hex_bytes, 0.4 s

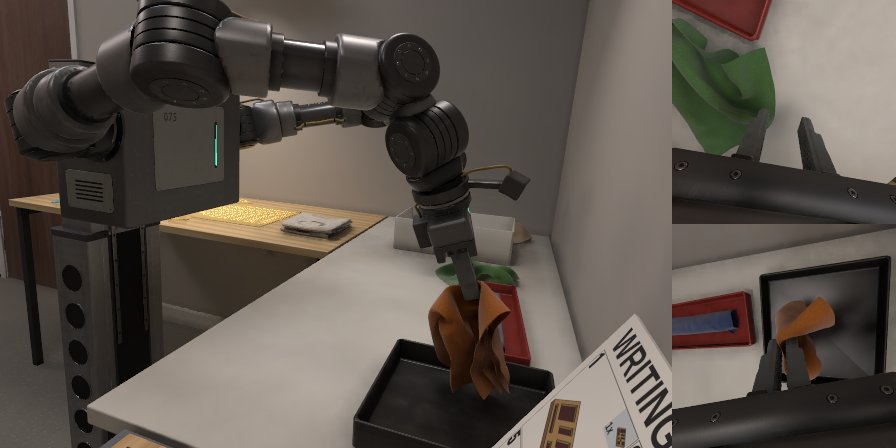R 188 200 559, 39 91 14, -19 22 -96, 7. L 277 281 1115, 0 100 0, -99 0 11, 34. Base. Camera 1161, 1 22 98, 100 -5 0

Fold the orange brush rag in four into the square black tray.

7B18DD7B17E2810854F4877E8297FB8007FE7D8B0980080087A
